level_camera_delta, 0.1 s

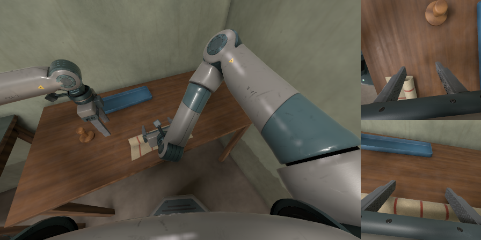R -122 519 389, -35 49 80, 91 0 40, 126. L -339 463 333, 0 100 -1, -40 0 92, 75. Base. Camera 1377, 0 78 63, 100 0 0

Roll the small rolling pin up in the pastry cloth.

R487525528500499500500 L500500500 B500500500
